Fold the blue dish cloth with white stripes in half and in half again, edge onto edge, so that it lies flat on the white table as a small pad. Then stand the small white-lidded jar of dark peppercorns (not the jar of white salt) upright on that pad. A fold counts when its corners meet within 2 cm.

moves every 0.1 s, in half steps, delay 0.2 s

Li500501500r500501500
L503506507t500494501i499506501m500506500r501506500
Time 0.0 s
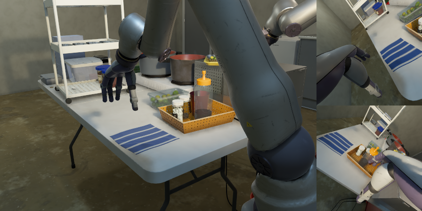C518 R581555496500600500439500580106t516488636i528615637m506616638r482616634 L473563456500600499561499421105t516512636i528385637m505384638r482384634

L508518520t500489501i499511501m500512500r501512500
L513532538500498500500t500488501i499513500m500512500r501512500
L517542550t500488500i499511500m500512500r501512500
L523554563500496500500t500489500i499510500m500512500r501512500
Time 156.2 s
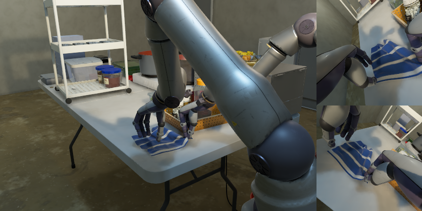C518 R528608493493600495431499572000t517542638i523555638m505553639r488553634 L494602475497600495568499427044t517479637i525418638m506418638r485418634

L500512500502502501500
L501528498504506505500
L501540498506506506500
L501540503506506506500
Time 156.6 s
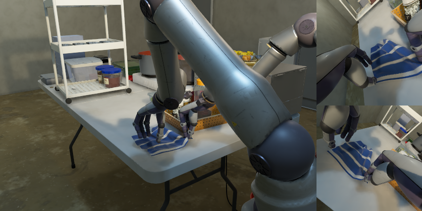C518 R528608493493600495431499572000t517542638i523555638m505553639r488553634 L494604475496600496567500426044t517479637i525418638m506418638r485418634

L496536507502504504500
L492528509
L491522511
L492520512
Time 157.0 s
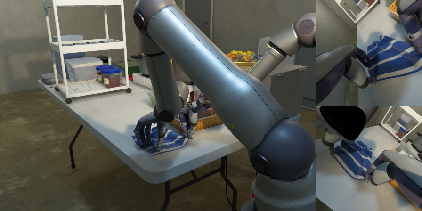C518 R528608493493600495431499572000t517542638i523555638m505553639r488553634 L493612476492600499564504423044t517479637i525418638m506418638r485418634

L496512507
L499510502t500498500
hold
hold
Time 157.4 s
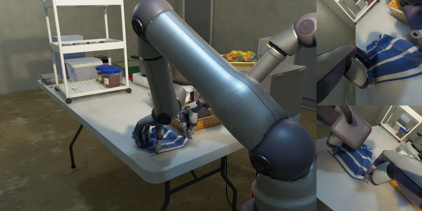C518 R528608493493600495431499572000t517542638i523555638m505553639r488553634 L492614478492600499564504423046t516481636i525418638m506418638r485418634

L498510499i500502500m500501500r500501500
L498512499t500494500i500505500m500505500r500505500
Lt500495500
L500512500502500504500i500505500m500505500r500505500
Li500505500m500505500r500504500
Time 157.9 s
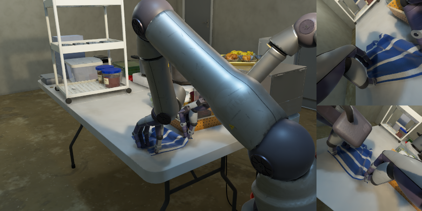C518 R528608493493600495431499572000t517542638i523555638m505553639r488553634 L492614478493600498564503423045t516481636i525420638m505420638r486419634

Li500505500m500505500r500504500
L498512499505500503500t501499500i500505500m500505500r500504500
Li500505500m500505500r500504500
L498514499504500505500i500505500m500505500r500504500
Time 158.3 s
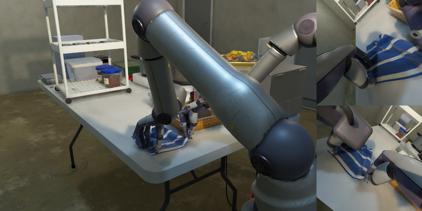C518 R528608493493600495431499572000t517542638i523555638m505553639r488553634 L492614478492600499564504423038t516481637i524427638m506426638r486425634

L499514497504500505500i500505500m500505500r500504500
L501514498504500505500i500505500m500505500r500504500
L501514498506500506500i500505500m500505500r500504500
L501514498507500504500i500505500m500505500r500504500
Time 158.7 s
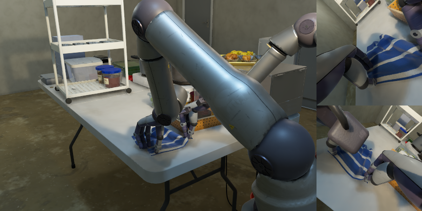C518 R528608493493600495431499572000t517542638i523555638m506553639r488553634 L492614478491600501564507424032t516482636i524433638m506433638r487431633

L499516497507500504500i500505500m500505500r500504500
L499516497507500507500i500505500m500505500r500504500
L499516497507500507500i500505500m500505500r500504500
L499518497506500506500i500505500m500505500r500504500
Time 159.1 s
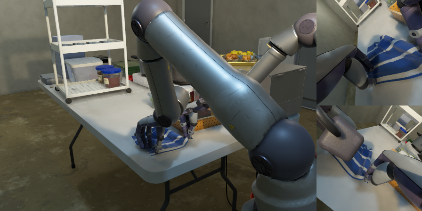C518 R528608493493600495431499572000t517542638i523555638m505553639r488553634 L492614478489599504564510424026t516482636i523439638m506439638r487436633

L499518497506500506500i500505499m500505500r500504500
Lt501491500i500503499m500501499r501506500
Lt502480498i499508497m500503498r501507500
Lt503471495i499512495m500505497
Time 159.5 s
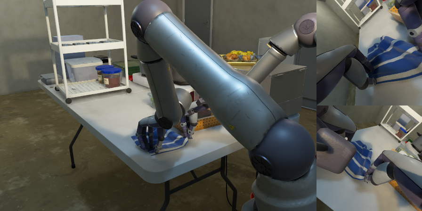C518 R528608493493600495431499572000t517542638i523555638m506553639r488553634 L492613478486599507564514424020t516482636i523445638m505445638r487441633

L494516501t503470493i499513494m500507497
L497500501500500500500t503481495i499511495m500507498
L497486501497498498500t503483495
L500474500495500497500t503484495
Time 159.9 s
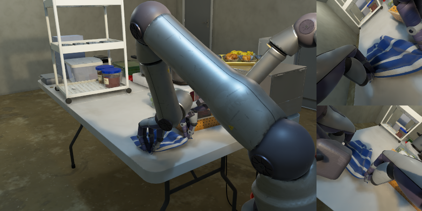C518 R528608493493600495431499572000t517542638i523555638m505553639r488553634 L492615478485599507563515424000t516463634i522451636m506450635r488447634

L499468497493500496500t503482494m500504498
L500464493491500492500
L501462491489500491500
L500476493
